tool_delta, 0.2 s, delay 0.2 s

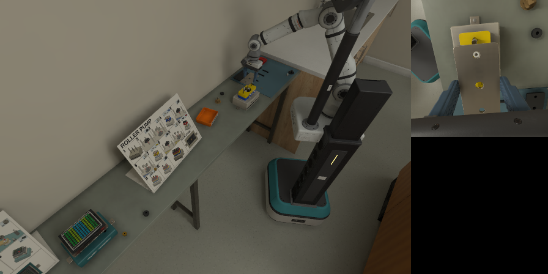R 268 891 1254, 0 100 1, -77 0 64, 60. Base. Camera 1947, 0 75 66, 100 0 0

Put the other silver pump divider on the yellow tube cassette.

R513498512500500500487 B500500500
